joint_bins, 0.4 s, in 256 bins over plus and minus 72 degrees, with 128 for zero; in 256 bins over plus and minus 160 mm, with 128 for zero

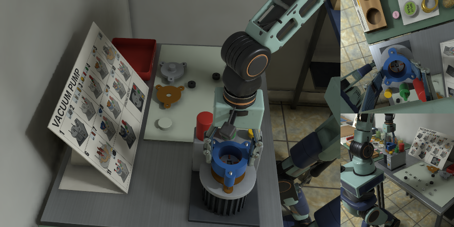R joints 0 17 21 113 -5 50 -56, 437 143 186, 1 4 -100, 98 -19 0, 82. Torso joints 351. Base. Camera 602 641 873, -4 -68 -73, -100 9 -2

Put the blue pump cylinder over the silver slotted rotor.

128 129 128 129 127 126 128 133 128 128 128 128
